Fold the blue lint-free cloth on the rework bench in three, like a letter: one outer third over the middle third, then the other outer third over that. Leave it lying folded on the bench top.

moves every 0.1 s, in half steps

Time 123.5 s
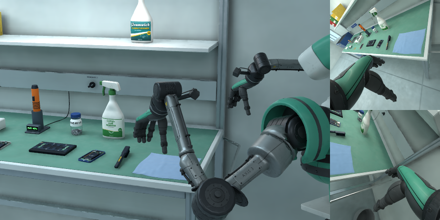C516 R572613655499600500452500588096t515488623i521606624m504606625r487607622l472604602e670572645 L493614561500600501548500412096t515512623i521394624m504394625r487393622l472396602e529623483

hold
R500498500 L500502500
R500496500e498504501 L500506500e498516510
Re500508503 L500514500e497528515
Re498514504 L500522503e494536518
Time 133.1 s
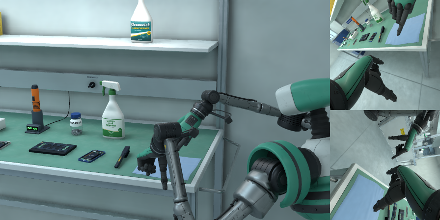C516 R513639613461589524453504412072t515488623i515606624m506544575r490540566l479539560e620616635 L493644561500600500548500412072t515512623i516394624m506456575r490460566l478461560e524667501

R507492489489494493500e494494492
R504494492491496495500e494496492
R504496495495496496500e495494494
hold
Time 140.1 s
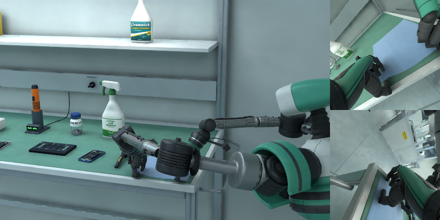C516 R513667610463591517456499410015t517526607i517569608m506544574r490540566l479539560e621623637 L476666622501600504469504405016t517476607i518433608m506456574r490460566l479461560e506612527

Ri501495500 L501504502i500505500
R500504503t500502500i500495500 Li500505500
Rt500503500i500494500 Lt501496500i501505500
Ri501494500 Lt501495500i501505500
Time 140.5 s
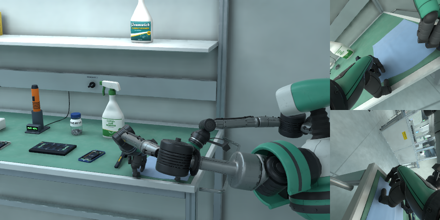C516 R513667610463591517456499410012t517528607i517566608m506544574r490540566l479539560e621623637 L476666623501600504469504405011t517474607i518438608m506456574r490460566l479461560e506612527

Rt501503500 Li501505500
Ri501494500 Lt500495500i500505500
Rt500503500 Lt500496500i500505500
Ri501494500 Lt500496500i500505500
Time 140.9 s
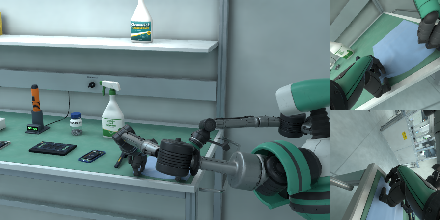C516 R513667610463591517456499410007t518531607i518563609m506543574r490540566l479539560e621623637 L476666623501600505469505405004t517468607i518443608m506456574r490460566l479461560e506612527

Rt500503500i501494499 Lt500496500i501505500
Ri501494499 Lt500496500i500500499
Rt500503499i500494499 Lt500496500i500499500
Rt500503500i500495500 Lt500496500
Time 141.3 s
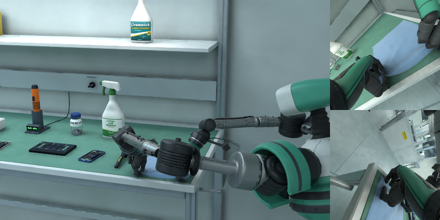C516 R513667610463591517456499410002t518534607i518559608m506543574r490540566l479539560e621623637 L476666623501600505469505405000t517464607i519444608m506456574r490460566l479461560e506612527

Ri500495500 L499504498
Rt500502500i501495500 Lt500496499
Rt500503500i501494500 Lt500496499
Rt500503499i501494499 Lt500496500
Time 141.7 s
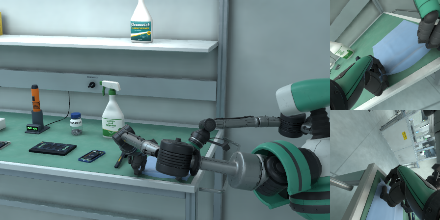C516 R513667610463591517456499410000t517536607i519557609m506543574r490540566l479539560e620623637 L476666623501600505469505405000t517460606i519444608m506456574r490460566l479461560e506612527

Rt500504499 Lt500496500
Rt500504499i500494498 Lt500496500
Rt500504500 Lt500500499i500501500
Rt501504500i501495499 Lt501496496i501505497m500500499r500500499l500500499
Rt500500499i500499499 Lt502491494i502510495m500500497r500500497l500500497
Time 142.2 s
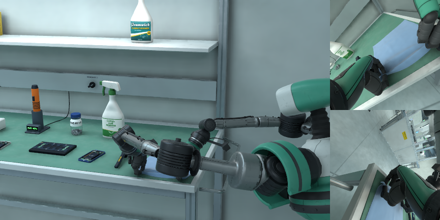C516 R513667610463591517456499410000t517539607i519554609m506543574r490540566l479539560e620623637 L476666623501600505469505405000t518459606i519443608m506456574r490460566l479461560e506612526

Rt501505496i501494496m500500499r500500499l500500499 Lt502487492i503512493l501500497
Rt502510494i502489494m500500497r500500497l501500497 Lm500500497r500500497
Rt502513492i503487492 Lm500500497r500500497l501499497
Rm500500497r500500497 Lm500500497
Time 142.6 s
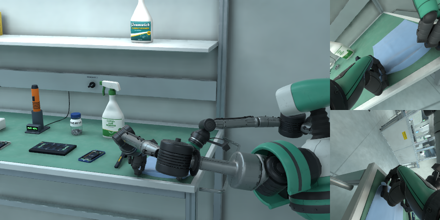C516 R512667610463591517456499410000t517540606i520554608m506544572r490540563l479539557e620623637 L476667623501600505469505405000t518458606i519444607m506456570r490460562l479461556e506612526

Rm500500497r500500497l501500497 Lm500500497r500500497
Rt502512493m500500497 Lm500500497r500500497l500500498
Rm500500497r500500497 Lm500500497l500500498
Rm500500497r500500497l500500498 Lm500500497r500499497l500500498
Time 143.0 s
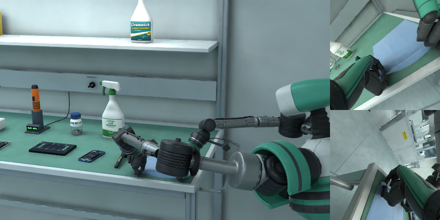C516 R513667610463591517456499410000t517540606i519554607m506544568r491540560l480539555e621623637 L476667623501600505469505405000t518458606i519444607m506456567r490460559l479460553e506612526

R500500503m500500497l500500498 L500498500m500500497l500499498
R500490503m500500497r500501498l500501498 L498488501
R501478504m500500497 L500476503m500499498r499499499
R505466506t501510494i502489494r499501498l500501499 L501464507l500499499
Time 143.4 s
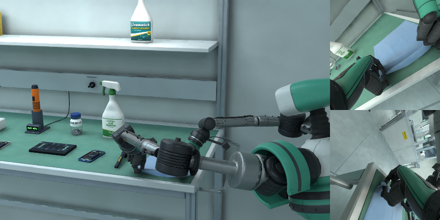C516 R512666611464592517456500410000t517540606i519553607m506544565r491541558l479540552e621622637 L476665623501600504469505405000t518458606i519445607m506456564r490459557l478459551e506612527

R506464508t501507497i501493497m500501498r499501498l500501499 L503464510r500499499
R505470509t501505497i501494497 L504472512r500498499
R503482508m500501499r500502499l500501499 L502484509
Rt501506497 L501492504
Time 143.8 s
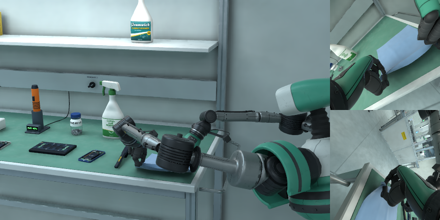C516 R513660613463591517456499410000t517539606i519554608m506545563r490542556l479541551e621620638 L477659625501600504469504405000t518458606i519445607m506455563r490457556l478458551e507610528

R501498502
hold
hold
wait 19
R503490508 L501488507
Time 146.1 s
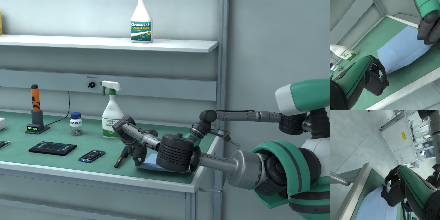C516 R514659613463591517456500410000t517539606i519554608m506545562r490543556l478542551e621620638 L477659625501600504469504405000t518458606i519445607m506455563r490457556l478458551e507609529

R508480517e509484505 L505480519
R514474535 L511476537
R518480549 L515480549
R518498557 L517498555
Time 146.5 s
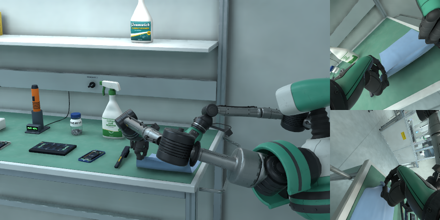C516 R516655619463591517456500410000t517539606i519554608m506545562r490543556l478542551e624618640 L479654632501600504469504405000t518458606i519445607m506455563r490457556l478458551e508606535

R518520552 L514518555
R513534543 L513534543
R510540530 L509540531
R508534517 L505532516
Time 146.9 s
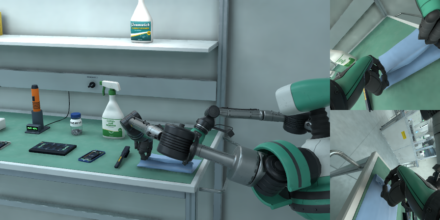C516 R519661628463591517456499410000t517539606i519554608m506545562r490543556l478542551e627622644 L482660641501600504469504405000t518458606i519445607m506455563r490457556l478458551e508607543

R503522508 L503522508
L501510502
R502502499
R502500499
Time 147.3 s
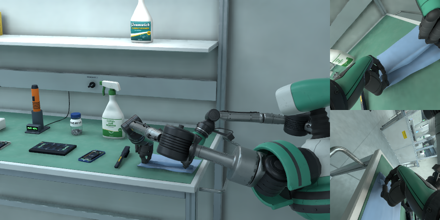C516 R519664629463591517456499410000t517539606i519554608m506545562r490543556l478542551e628624644 L482663642501600504469504405000t518458606i519445607m506455563r490457556l478458551e508608544

hold
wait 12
Rt501505497i501494497 Lt501489493i502510495
Rt500499499i500501499m500499503r500499502l500499501 Lt500498498i500502498m500501503r500502502l501501502
Rt500489500i499512500m500499507r500498507l501498505 Lt499511500i498491500m500501506r500501504l500501504
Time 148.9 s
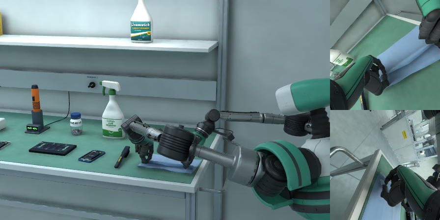C516 R519664629463591517456499410000t517539606i519554608m506545563r490542556l478541551e628624644 L482663642501600504469504405000t518459606i520444607m506455563r490457556l478458551e508608543

Rt500486500i498518500m500498509r500498506l501498508 Lt499518501i497484501m500502509r500502509l501502508
Rt500488499m500500508 Lt499519501i498484501m500500506
Rt500491501m500500505r500500502 Lt500511501i499491501m500500506r500501505
Rt500496501r500500502l500500502 Lt500504500r500500502
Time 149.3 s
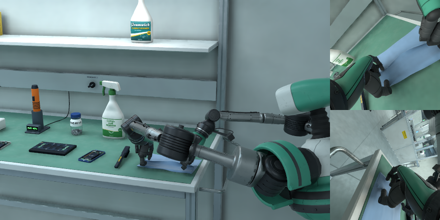C516 R520664629463591517456499410017t517525606i517571608m506543573r490541562l479539559e628624644 L482663642501600504469504405020t517477606i517428607m506457572r490459565l479460559e508608544

Rr500500502 Ll500501501
Rm500500501r500500502 Lr500500501
R501498502r500500502 L501498502
R502498503 L502498503
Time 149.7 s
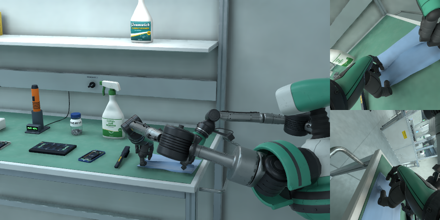C516 R520664630463591517456499410020t517523607i517572608m506543574r490540565l479539560e628624644 L482663642501600504469504405020t517478607i517428608m506457574r490460566l479461560e508608544

R502500506 L502498506
R503500510 L503500510
R505498516 L505498516
R507496519 L507496519e498510517
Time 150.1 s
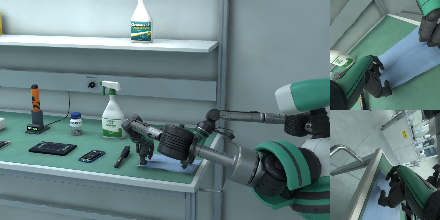C516 R520664632463591517456500410020t517523607i517572608m506543574r490540566l479539560e629624645 L483663644501600504469505405020t517478607i517428608m506457574r490460566l479461560e508608546

R508494524e508492507 L508494524
R509488528 L509490528
R511478537 L511480537500500500500
R514476545498500501500 L514474545498500501500e509500544
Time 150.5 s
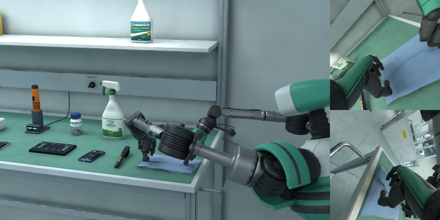C516 R522662638463591517456499410020t517523607i517572608m506543574r490540566l479539560e630623646 L485661650501600504469504405020t517478607i517428608m506457574r490460566l479461560e509609551

R517480555497502502500e508498507 L519478554497500502500e512508554
R518488562496500501500e509506505 L520488563496500501500e516514563
R519498564496500501500e508508507 L520498563496500501500e521514567
R517508558 L518508557
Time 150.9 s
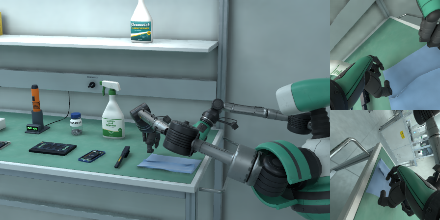C516 R526660650462591515456496410020t517523607i517572608m506543574r490540566l479539560e632624648 L489658662501600501469501405020t517478607i517428608m506457574r490460566l479461560e513611564

R512506541498500501500 L512504541
R509506521 L510504523
hold
R501500502 L501500502498500501500
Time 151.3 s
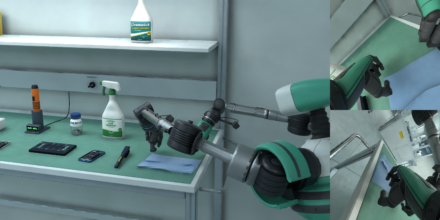C516 R528661656462591514456495410020t517523607i517572608m506543574r490540566l479539560e633625648 L491659668500600501469501405020t517478607i517428608m506457574r490460566l479461560e515612570

hold
L500500500500500500500
hold
hold
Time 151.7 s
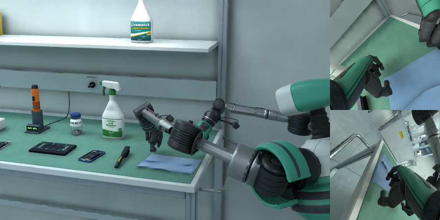C516 R528661656462591514456495410020t517523607i517572608m506543574r490540566l479539560e633625648 L491660668500600500469500405020t517478607i517428608m506457574r490460566l479461560e516613570

R499496498
hold
hold
hold
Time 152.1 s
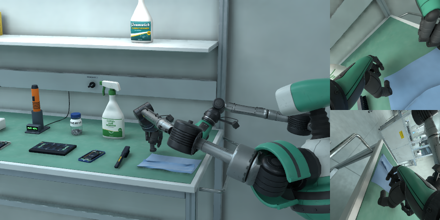C516 R528660656462591514456495410020t517523607i517572608m506543574r490540566l479539560e633625648 L491660668500600500469500405020t517478607i517428608m506457574r490460566l479461560e516613570

R497504490 L501504492
R494510479 L502512486
R493520478 L502520486
R494524482 L500524490
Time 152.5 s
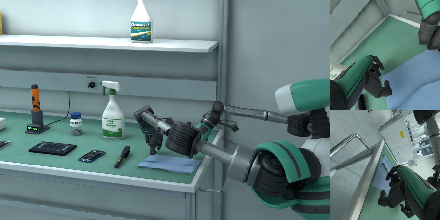C516 R527663652462591514456496410020t517523607i517572608m506543574r490540566l479539560e633626648 L491663666500600500469500405020t517478607i517428608m506457574r490460566l479461560e514613567

R497526490 L501526494
R499522496 L500522497
R502516499 L502514499
R502508499 L502508499
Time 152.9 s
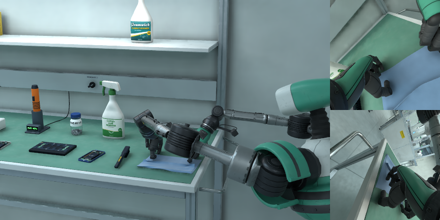C516 R526667651462591514456495410020t516523606i517572608m506543574r490540566l479539560e633628648 L491666665500600500469500405020t517478606i517428608m506457574r490460566l479461560e513614566

hold
R500506500 Li500501500
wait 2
Rt502505500i501495500 Lt501495500i501505500
hold
Ri500495500
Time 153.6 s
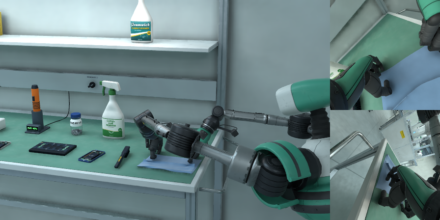C516 R526667651462591514456496410017t516524606i517569608m506543574r490540566l479539560e633628648 L491666665500600500469500405017t517476606i517431607m506457574r490460566l479461560e513614566

Ri500495500 Li500504501
Ri500495500 Lt500502500i500504500
Ri501495500 Li500505500
Rt501503500i501494499 Li501505500
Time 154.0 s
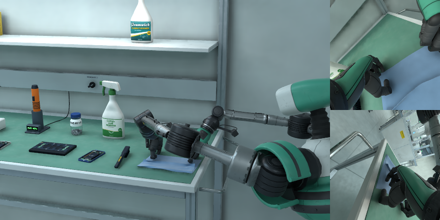C516 R526667651462591514456495410013t517526606i517566608m506543574r490540566l479539560e633628648 L491666665500600500469500405014t517476606i518435607m506457574r490460566l479461560e513614567

Rt501504500 Li501504500
Ri501494499 Li501504501
Rt501504500i501495500 Li500505500
Ri501495500
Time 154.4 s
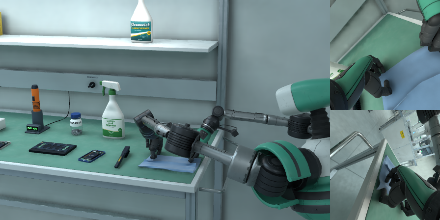C516 R526667651462591514456495410009t517529606i518562608m506543574r490540566l479539560e633628648 L492666666500600501469501405014t517477606i518439608m506457574r490460566l479461560e513614567

Rt501504500i500499500 Li500505500
Ri500501500 Li501505500
Rt500503500
Rt500503500 Li501505500
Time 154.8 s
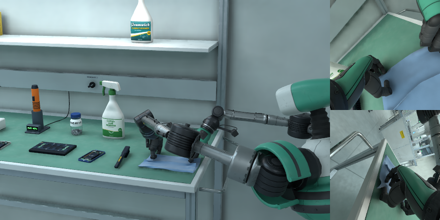C516 R526667651462591514456495410005t517533606i518562608m506543574r490540566l479539560e633628648 L492666666500600501469501405012t517477606i519443608m507457574r490460566l479461560e513614567

Rt501503500 Li501505500
Rt501503500 Li500505500
Li500505499
Li500505499
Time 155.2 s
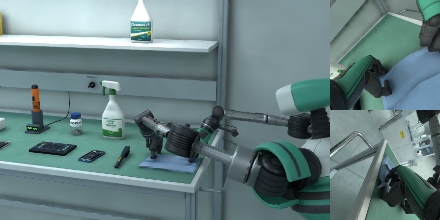C516 R526667651461591514456495410003t517535606i518563608m506543574r490540566l479539560e633628648 L492666666500600501469501405010t517477606i519447608m507457574r490460566l479461560e513614567

Rt500502500
Li500502500
Rt500500501 Lt500495499i501503498m500500499r500500499l500500499
Rt501501498i501496498m500500499r500500499l500500499 Lt501490497i502507495m500500497r500500497l501500497
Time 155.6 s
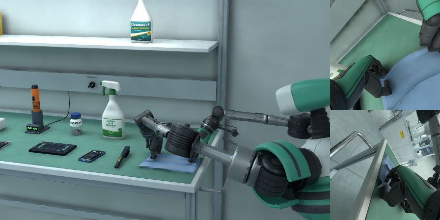C516 R526667651461591514456495410002t517536606i518562608m506543574r490540566l479539560e633628648 L492666665500600500469500405007t517476606i520450607m507457574r490460566l479461560e513614567

Rt501506496i501491496m500500497r500500497l500500497 Lt501486496i502511493
Rt502510494i502488494l501500497 Lt501488496i502510494m500500497r500500497
R501502502m500500497r500500497 Lt501489497i502509495m500500497r500500497l501500497
Rt501507497i501493497m500500497r500500497l501501497 Lt501490496m500500497
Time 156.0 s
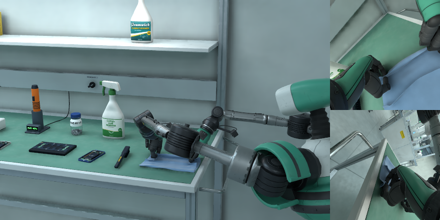C516 R526668651462591514456495410000t518541603i519556604m506543571r490540563l479539557e633629648 L491667665500600500469500405000t517467606i520453606m507457570r490460562l479461556e513614566

Ri501493498m500500497 Lt501490495m500500497r500500497
Rm500500497r500500497 L498504501t502489494m500500497r500500497l500500498
Rt501508497i502491497m500500497r500500497l500500498 Li503511492m500500497l500500498
Rt501508496m500500497l500500498 Lm500500497r500499497l500499498
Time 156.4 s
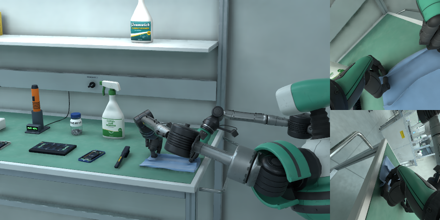C516 R526667651462591514456495410000t518541604i519556606m506543567r490540559l479540554e633629648 L491666665500600500469500405000t517466607i520452607m507456567r490460559l479461553e513614566

R500498503t501509496m500500497r500501497l500500498 L498500501m500500497
R501490502i501490495m500500497l500501498 L498488501l500499499
R502478499i500490495m500501498 L499476498m500499498r499499499l500499499
R501464492t500508496i498491496m500501498r499501499 L498462494
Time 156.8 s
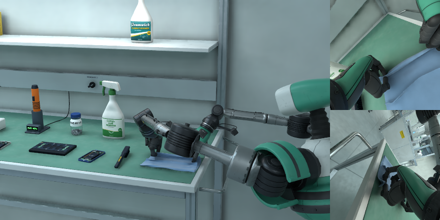C516 R526665651462591514456495410000t518541605i525554606m506544564r491541557l479541552e633628648 L491664665500600500469500405000t517466607i520452607m507456564r490459557l479460552e513613566

R497462487t500504498i495496499m500501499l500501499 L496462488r499499499l500499499
R496470485i497496499m500501499r499501499e498478497 L495470486r500499499
R497482490t502504498r500502499 L497484490r500498499l500499500
Ri500495498 Ll500499500
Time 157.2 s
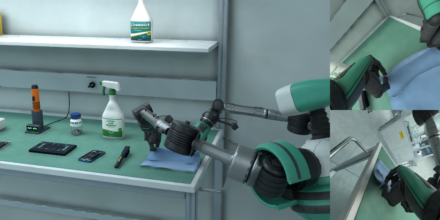C516 R526659649462591514456496410000t516541605i519555608m506545563r490542556l478542551e632624648 L490658663500600500469500405000t517466607i520452607m507455563r490458556l478459551e513611564

Rr500501500
Ri501495497 L500498500
hold
hold
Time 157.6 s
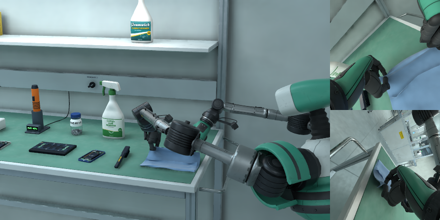C516 R526659649462591514456495410000t516540606i519555608m506545562r490543556l478542551e632624648 L490658663500600500469500405000t517466607i520452607m507455563r490457556l478458551e513611564

Rt502505498
hold
hold
R500498497
hold
hold
hold
hold
R500500500
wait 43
R498488491 L497488490
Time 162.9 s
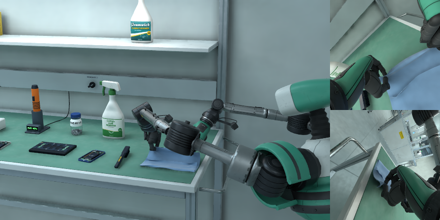C516 R526659649462591514456495410000t516540606i519555608m506545562r490543556l478542551e632624648 L490658663500600500469500405000t517466607i520452607m507455563r490457556l478458551e513611564

R495478481 L492478476
R491472462 L486472455
R486478445 L482478441
R482494438 L479492433
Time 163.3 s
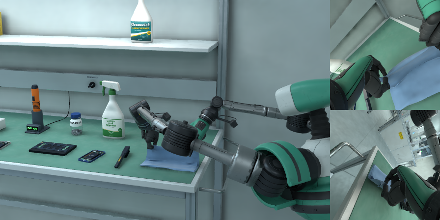C516 R523655642462591514456495410000t516540606i519555608m506545562r490543556l478542551e631621646 L487654655500600500469500405000t517466607i520452607m507455563r490457556l478458551e510609556

R481512439 L480512435
R485528451 L482528443
R489536463e495510496 L486538455
R494532476e499508498 L492534471
